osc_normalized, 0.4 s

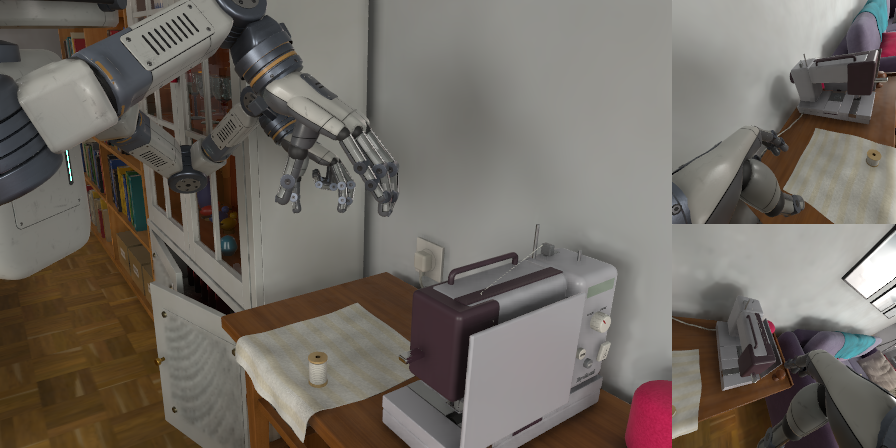R 526 -69 349, 0 0 -100, 100 0 0, 96, tips 15 -12 123, 21 106 124, 4 106 125, -13 107 122, -28 104 102. L 422 278 234, 7 -24 -97, -99 -11 -4, 66, tips 15 -8 126, 24 -88 126, 6 -90 125, -10 -40 65, -21 -39 59. Camera 651 -641 512, -20 93 -32, 98 21 0

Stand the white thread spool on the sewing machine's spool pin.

[0.000, 0.000, 0.000, 0.000, 0.000, 0.000, -1.00, 0.000, 0.000, 0.000, 0.000, 0.000, 0.000, 0.000, 0.000, 0.000, 0.000, 0.000, 0.000, 0.000, 0.000, 0.000, 0.140, -0.525, -0.354, -0.521, -0.130, 0.220, -0.41, 0.000, 0.031, -0.004, 0.000, -0.011, -0.006, 0.000, 0.002, 0.000, 0.000, 0.000, 0.006, -0.001, -0.002, 0.006]
